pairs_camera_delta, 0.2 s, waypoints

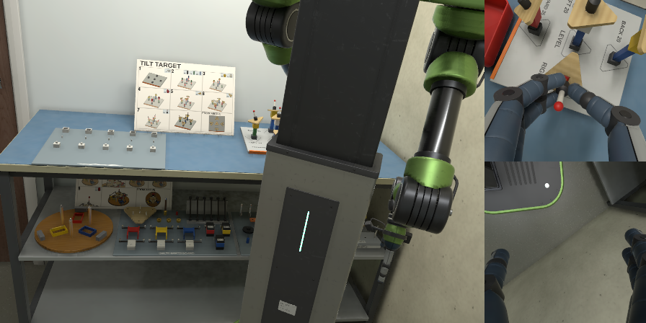R 435 304 1262, -4 81 59, 37 -53 76, 126, tips 0 -75 146, 12 74 147, -12 74 147. L 264 -186 1749, -63 76 17, -36 -48 80, 3, tips 0 11 144, 12 -9 146, -12 -10 146. Base. Camera 1509, 12 -90 -42

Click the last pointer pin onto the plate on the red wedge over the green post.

R: position x=+0 y=+0 z=+0 index index_x=+0 index_y=+0 index_z=+0 middle middle_x=+0 middle_y=+0 middle_z=+0 | L: position x=-3 y=+3 z=+1 rotation rx=+0.2 ry=-0.1 rz=+0.4 grip=-3 thumb thumb_x=+0 thumb_y=-10 thumb_z=-4 index index_x=+0 index_y=+8 index_z=-3 middle middle_x=+0 middle_y=+10 middle_z=-5
